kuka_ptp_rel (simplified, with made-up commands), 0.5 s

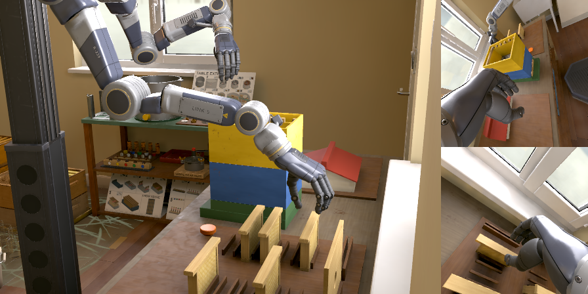R joints 9 33 3 47 -1 -39 4, 648 -289 147, 7 4 -100, 97 -25 6, 34, tips 15 22 125, 21 71 126, 4 71 126, -13 71 122, -28 73 109. L joints 77 47 -63 93 82 -101 -70, 401 317 348, 0 -1 -100, -23 97 -1, 33, tips 15 -23 125, 21 -71 125, 4 -71 125, -12 -71 121, -27 -73 109. Torso joints 844. Base. Camera 556 -1385 605, -9 95 -28, 100 9 -2

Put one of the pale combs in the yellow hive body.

R: PTP_REL {A1 -0.10, A2 -0.07, A3 -0.01, A4 0.16, A5 -0.14, A6 -0.07, A7 0.17}
R: GRIP(33.6)
L: PTP_REL {A1 0.08, A2 0.01, A3 0.03, A4 -0.12, A5 0.05, A6 -0.04, A7 -0.17}
L: GRIP(32.6)
SET_base({forward -0.3, left -0.3, turn_left -0.03})
